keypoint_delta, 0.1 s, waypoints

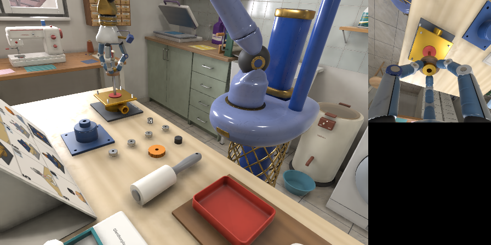R -256 237 831, 0 100 0, -83 0 -56, 33, tips 0 -23 147, 22 12 147, -22 12 147. Base. Camera 410, 3 48 88, 100 -6 0

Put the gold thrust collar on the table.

R500512500488500492513501508t500508497i488494495m513494495 B500499500
